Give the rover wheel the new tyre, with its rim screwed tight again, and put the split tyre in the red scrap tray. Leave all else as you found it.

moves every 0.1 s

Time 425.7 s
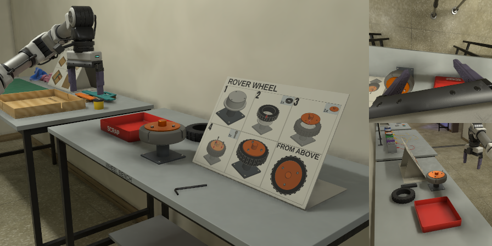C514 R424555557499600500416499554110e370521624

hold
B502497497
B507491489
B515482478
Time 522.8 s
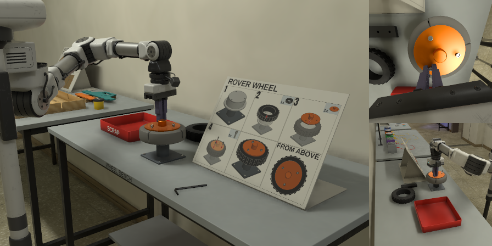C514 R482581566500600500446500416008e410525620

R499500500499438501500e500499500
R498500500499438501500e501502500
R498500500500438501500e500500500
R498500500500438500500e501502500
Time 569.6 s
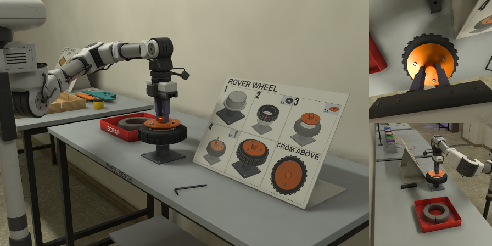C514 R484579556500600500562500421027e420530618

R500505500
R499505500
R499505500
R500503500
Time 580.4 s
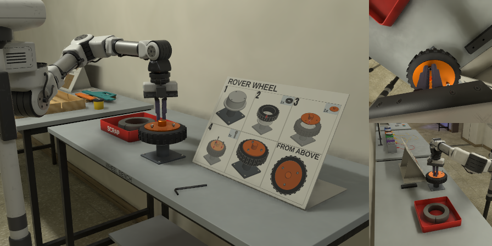C514 R482581566500600500599500513008e410523620

R500501500501561500500e506525507
R500501500500562501500
R500501500500563501500
R499501500500563500500
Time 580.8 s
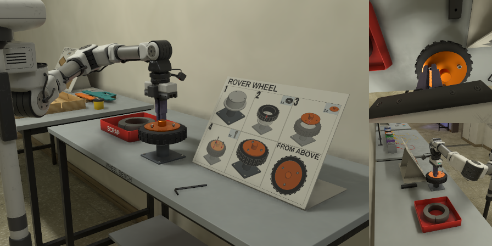C514 R482581566500600500565500424008e412532622

R499501500501562500500
R499501500501562500500e502507501
R499501500501563501500
R499501501501563501500e501505501
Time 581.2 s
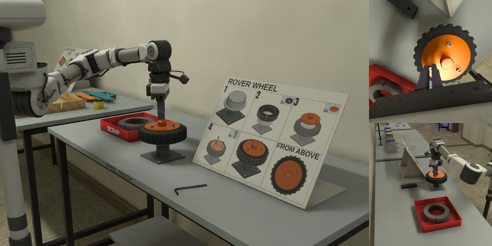C514 R482581566500600501480501402008e414537622

R499501501501562501500e499498500
R499501501501562501500
R499501501501562501500e499495499
R499501501501562501500e498497500
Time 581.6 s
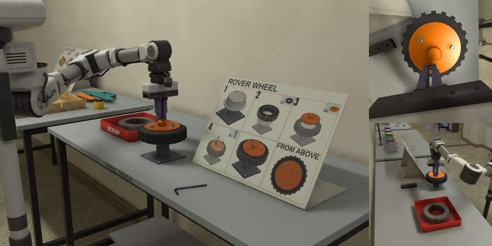C514 R482581566500600500411500454008e414537622

R499501501501562500500e499499500
R499501501501563501500e499498500
R500501501501563501500
R500501502501562501500e499498500
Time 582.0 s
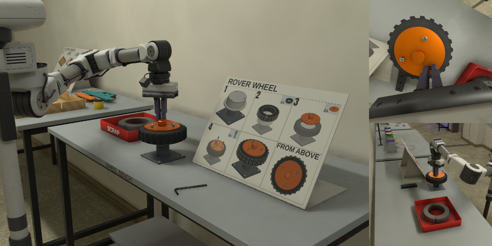C514 R482581566500600500409500541008e414537622

R500501502501562500500e499499500
R500501501501562500500e500503501
R500501501501562500500e499499500
R500501501501562500500
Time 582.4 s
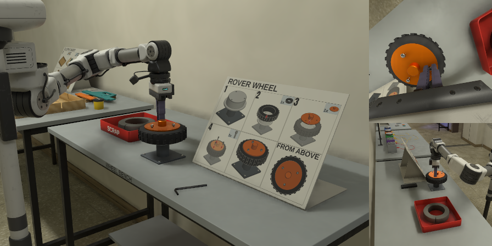C514 R482581566500600500465500594008e414537623

R500501501501562500500
R500501501501548500500
R500501501501524500500
R500501501501507500500
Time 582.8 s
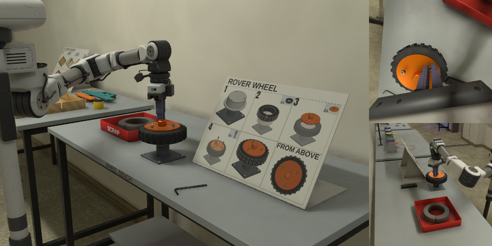C514 R482581566500600500530500596008e415541623

hold
hold
R500501501500500500514
R500501501500500500508
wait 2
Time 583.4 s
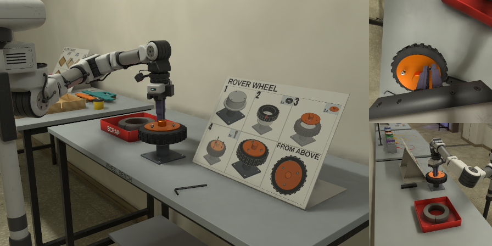C514 R482581566500600500531500595013e415541623

hold
hold
R500499499500486500500
R500499499500462500500
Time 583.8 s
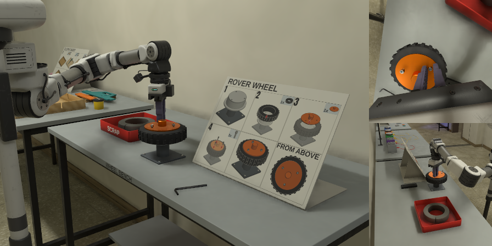C514 R482581566500600500517500599016e415541623

R500500500500445500500
R500500500499439500500e494479497
R500500500499438500500
R500500500499438500500
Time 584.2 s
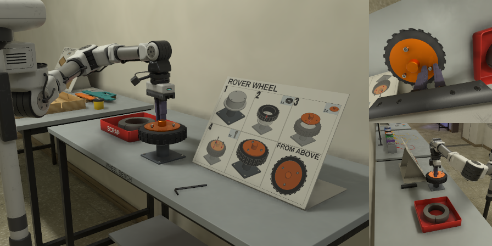C514 R482581566500600501435499576016e412532622

R500500500499438499500
R500500500499438499500
R500500500499438500500e498490497
R501500500499438500500e500494498
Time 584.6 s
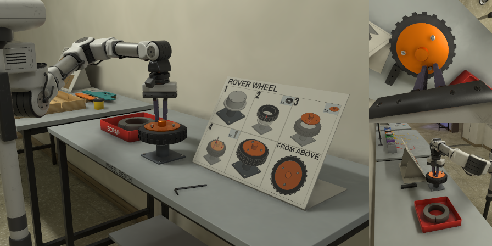C514 R482581566500600500400500497016e410525620

R500500500499438500500e500502501
R500500500500438500500e499499500
R500500500500438500500e501504501
R500500500500438500500e500499500
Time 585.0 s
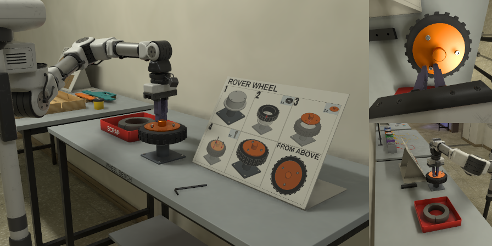C514 R482581566500600501432500427016e411525620

R500500500499438499500e499503502
R500500500500438499500e499498500
R500500500499438500500e499499500
R500500500499438500500e500498499
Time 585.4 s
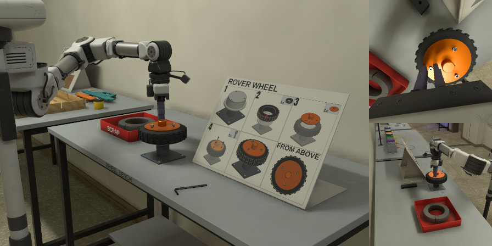C514 R482581566500600500515500401016e410525620

R500500500500438500500e501501500
R500500500500438500500e500500500
R500500500500438499500e500501500
R500500500499438499500e499500500
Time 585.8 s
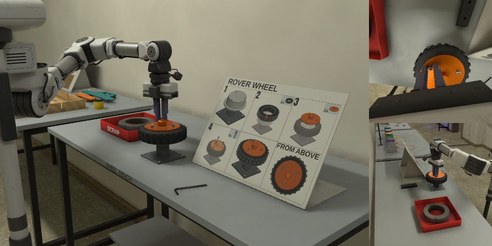C514 R482581566500600501592500460016e410525620

R500500500499438500500e500501501
R500500500499438500500e501500500
R500500500500451500500
R500500500500475500500
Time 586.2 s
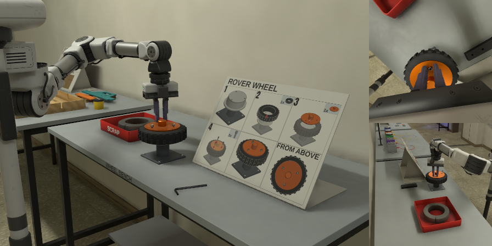C514 R482581566500600501594500535016e410524620

hold
hold
R500500500500500500484
hold
hold
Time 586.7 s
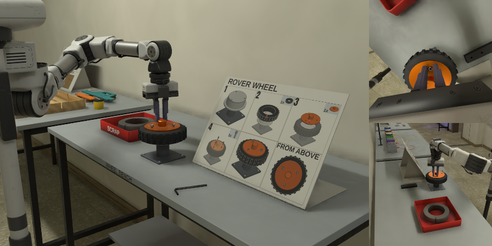C514 R482581566500600500593500537015e410524620

hold
hold
hold
R500501500500504500500
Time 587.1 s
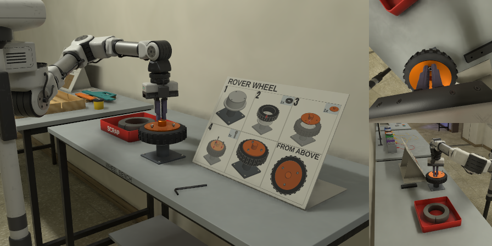C514 R482581566500600500593500536008e410524620

R500501500500525500500e504513503
R500501500500548500500
R500501500500560500500
R500501500501562500500
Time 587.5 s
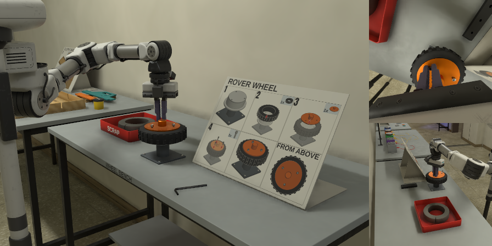C514 R482581566500600500595500470008e412530621

R500501500501562500500e507523504
R499501500501562500500
R499501500500562501500e502508501
R499501500501563501500e500500500
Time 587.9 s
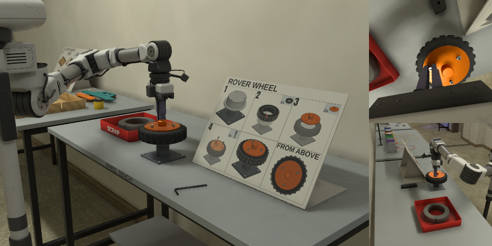C514 R482581566500600500546500411008e414537622

R499501501501563501500
R499501501501562501500e500499500
R499501501501562501500
R499501501501562500500e498498500
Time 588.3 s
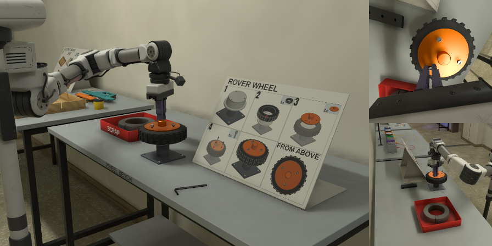C514 R482581566500600500459501409008e414537622

R499501501501562501500e499498500
R499501501501562501500
R499501501501562501500e499498500
R499501501501562501500
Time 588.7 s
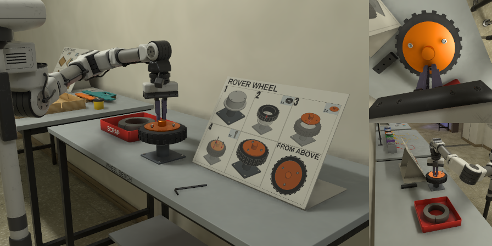C514 R482581566500600500401500486008e414537623

R499501501501562500500e499499500
R500501502501563500500e498497500
R500501502501562500500
R500501501501562501500e500499500
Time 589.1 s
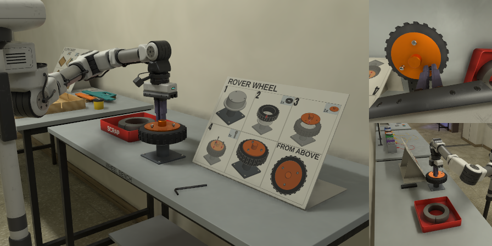C514 R482581566500600500428501569008e414538623

R500501501501562501500e500498500
R500501501501562500500e500500500
R500501501501562500500e499498500
R500501501501558500500
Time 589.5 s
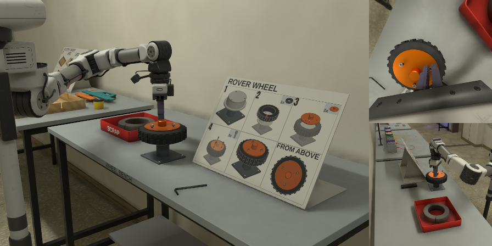C514 R482581566500600500509500600008e414537623

R500501501501537500500
R500501501501514500500
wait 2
R500501501500500500514
R500501501500500500508
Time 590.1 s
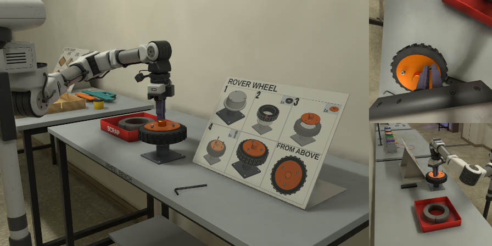C514 R482581566500600500531500595008e414539623

hold
hold
hold
hold
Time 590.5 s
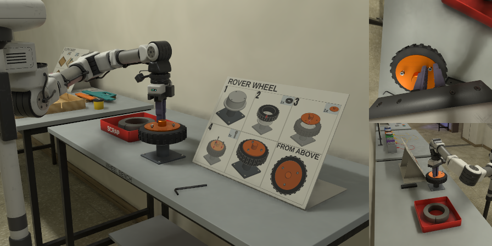C514 R482582566500600500531500595016e414539623

R500500499500486500500
R500500499500463500500
R500500500500445500500
R500499500500439499500e493479497
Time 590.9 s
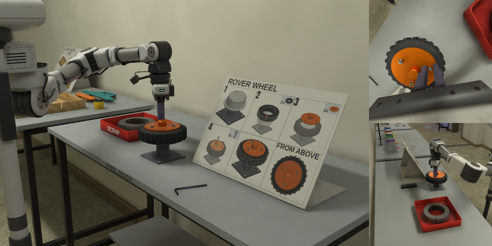C514 R482582566500600501474499597016e413535622

R500499500499438499500
R500500500499438500500
R500500500499438500500
R500500500499438500500e498492498
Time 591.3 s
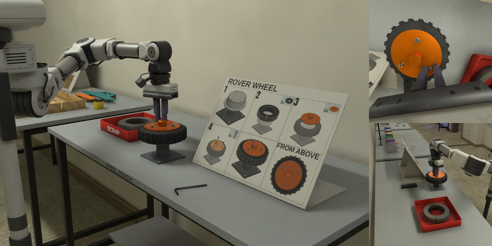C514 R482581566500600501408500540016e411526620

R500500500499438499500
R501500500499438499500e500501500
R500500500500438500500e500499499
R500500500499438500500e502505501
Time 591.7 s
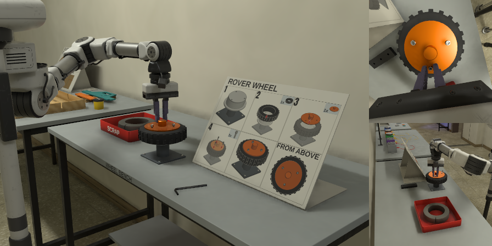C514 R482582566500600501412500453016e410525620

R500500500500438500500e500498500
R500500500499438500500e501503501
R500500500499438500500e499499500
R500500500500438499500e500504501
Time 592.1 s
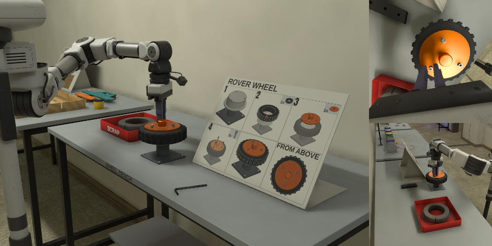C514 R482581566500600500470500404016e410525620

R500500500500438500500e500498499
R500500500499438500500e501503501
R500500501500438500500e499498500
R500501500500438500500e500500500
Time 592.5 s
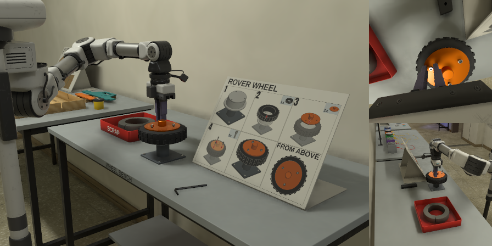C514 R482582566500600500565501424016e410526620

R500500499500438499500e500498499
R500499500499438499500e500503501
R500500500499438500500e499499500
R500500500499438500500
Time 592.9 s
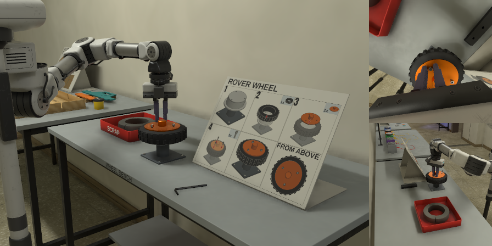C514 R482582566500600500600500504016e410526620

R500500500500451500500e497485495
R500500500500475500500
hold
hold
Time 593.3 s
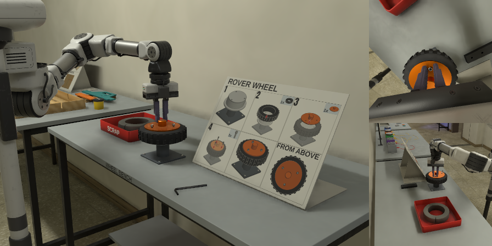C514 R482582566500600500593500536016e409522619

hold
R500500500500500500484
R500500500
hold
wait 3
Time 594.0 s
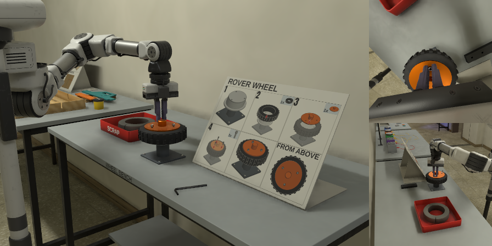C514 R482581566500600500593500536008e409522619

R500500500500513500500
R500500500500537500500
R500500500501555500500
R500500500501561500500
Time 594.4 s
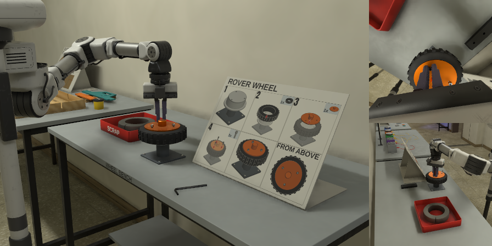C514 R482582566500600500600500492008e411526620

R500500500500562500500e506524506
R499500500500562500500
R499500500501562500500
R499500500501562500500
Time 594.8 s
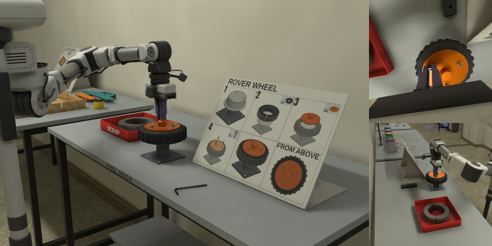C514 R482582566501600500556500417008e413535622

R499500500501562501500e502504500
R499500501501562501500
R499500501501562501500e500500500
R499500501501562501500e499497500
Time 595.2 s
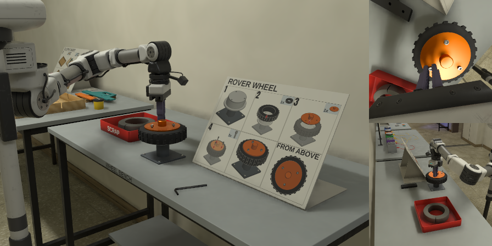C514 R482582566501600500469500405008e414537623

R499500501501562501500
R499500501501562501500e499497500
R499500501501562501500
R499500501501562500500e500501500
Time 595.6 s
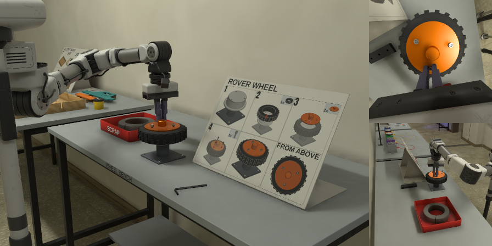C514 R482582566500600500406500465008e414537623

R499500501501562500500e499497499
R499500501501562500500
R500500501501562501500e500496499
R500500501501562501500e500495499
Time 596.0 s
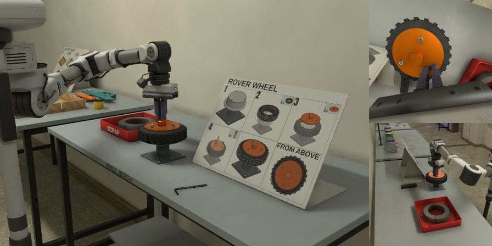C514 R482582566500600500414500551008e414537623

R500500501501562500500
R500500501501562500500e499498500
R500500501501562500500
R500500501501561500500
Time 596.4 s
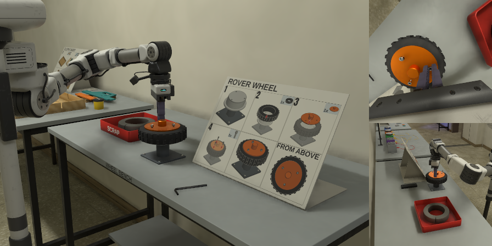C514 R482582566500600500487500599008e414538623

R500500501501548500500
R500500501501525500500
hold
hold
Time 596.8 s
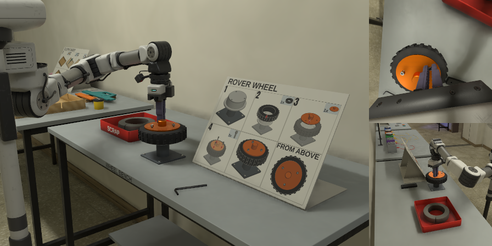C514 R482582566500600500531500595008e415541623

hold
R500500501500500500514
R500500501500499500508
hold
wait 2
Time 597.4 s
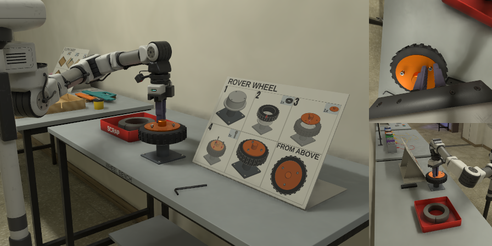C514 R482582566500600500530500595016e415541623

hold
R500500499500487500500
R500500499500463500500
R500500500500445500500
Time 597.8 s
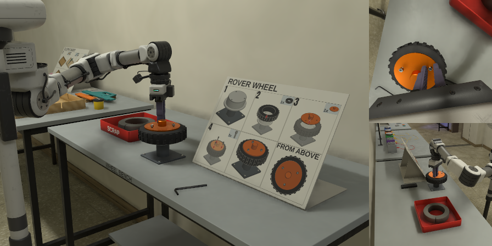C514 R482582566500600500507500600016e414539623

R500500500499439500500
R500500500499438499500
R500500500500438500500
R500500500499438500500e493476495
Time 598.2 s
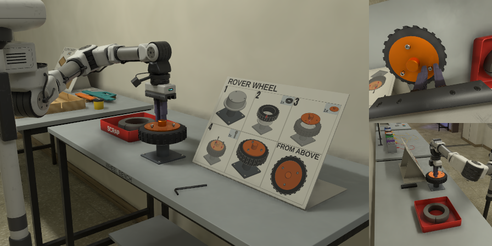C514 R482582566500600501427499568016e412531622

R500499500499438499500
R499499500499438499500e497490497
R500500500499438500500e499497499
R501501500499438500500e502504501
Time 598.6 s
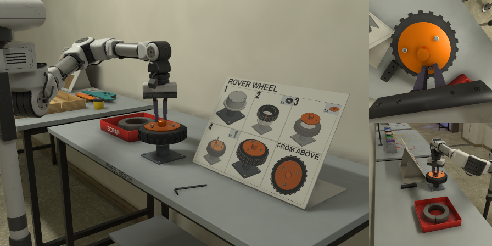C514 R482581566500600500400500496016e410525620

R500500500500438500500e500499500
R500500500500438500500e500499500
R500500500499438499500e499500500
R500500500499438499500e499502501
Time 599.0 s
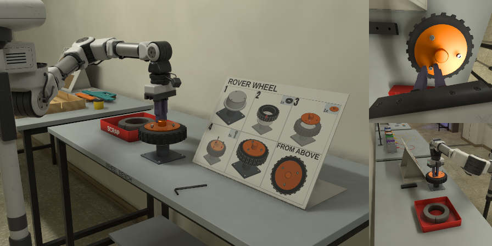C514 R482582566500600500450500413016e410526620

R499500500499438500500e500500500
R500500500500438500500e501501500
R500500500500438500500e500500500
R500500500499438500500e500501500
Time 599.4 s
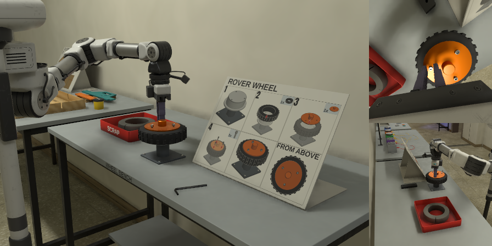C514 R482582566500600501537501407016e410526620

R500500500499438499500e500500500
R500500500500438499500e499496499
R500500500500438500500e500499500
R500500500499438500500e499495498
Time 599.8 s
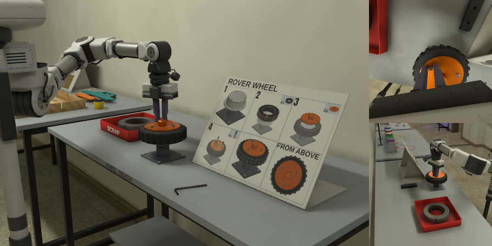C514 R482582566500600501596500471016e410525620

R500500500499438500500e500501500
R500500500500451500500e502502500
R501500500500475500500
R500500500
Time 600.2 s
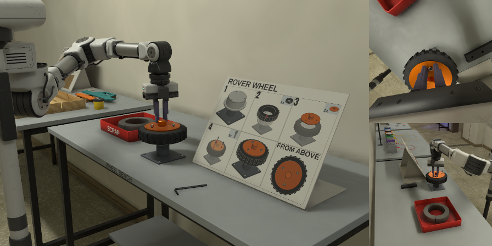C514 R482582566500600501593500536016e410525620

hold
hold
R500500500500500500484
hold
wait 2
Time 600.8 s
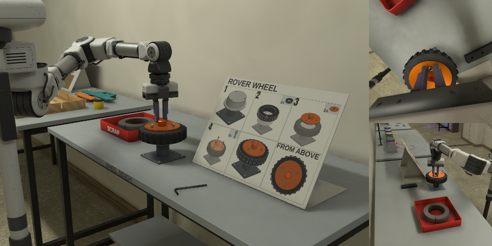C514 R482582566500600501593500537016e410525620

hold
hold
hold
hold
R500500500500513500500
